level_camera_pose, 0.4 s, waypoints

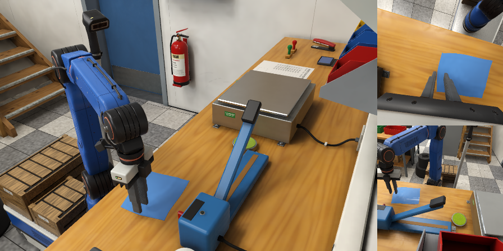R -170 665 650, 0 100 -1, 41 1 91, 24. Camera 1559, -3 53 85, 100 5 0
R458666413500600499541501591024

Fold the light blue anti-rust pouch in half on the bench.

R458672413500600499541501591024
